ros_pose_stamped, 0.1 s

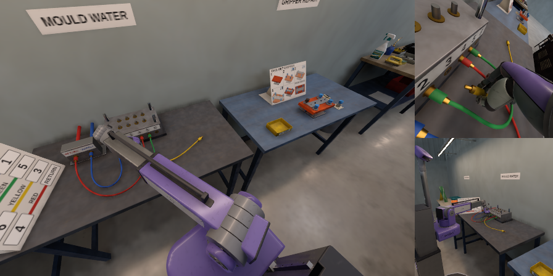R 742 127 65, 15 11 -98, -20 -97 -14, 12, tips 13 31 123, 24 59 122, 7 59 124, -8 29 65, -17 31 58. Base. Camera 19 125 808, 53 -40 -75, -60 -80 0
pose: {position: {x: 0.7420, y: 0.1268, z: 0.0654}, orientation: {x: -0.990, y: 0.104, z: -0.068, w: 0.062}}
gripper: {position: 0.0125}
thumb: {thumb_x: 0.0129, thumb_y: 0.0315, thumb_z: 0.1230}
index: {index_x: 0.0240, index_y: 0.0589, index_z: 0.1222}
middle: {middle_x: 0.0067, middle_y: 0.0590, middle_z: 0.1239}
ring: {ring_x: -0.0079, ring_y: 0.0291, ring_z: 0.0651}
little: {little_x: -0.0172, little_y: 0.0308, little_z: 0.0577}
base: {forward: 0.0000, left: 0.0000, turn_left: 0.000}

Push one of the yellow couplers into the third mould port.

pose: {position: {x: 0.7418, y: 0.1262, z: 0.0652}, orientation: {x: -0.990, y: 0.104, z: -0.068, w: 0.062}}
gripper: {position: 0.0005}
thumb: {thumb_x: 0.0159, thumb_y: 0.0435, thumb_z: 0.1190}
index: {index_x: 0.0230, index_y: 0.0549, index_z: 0.1212}
middle: {middle_x: 0.0057, middle_y: 0.0530, middle_z: 0.1209}
ring: {ring_x: -0.0082, ring_y: 0.0292, ring_z: 0.0641}
little: {little_x: -0.0165, little_y: 0.0305, little_z: 0.0586}
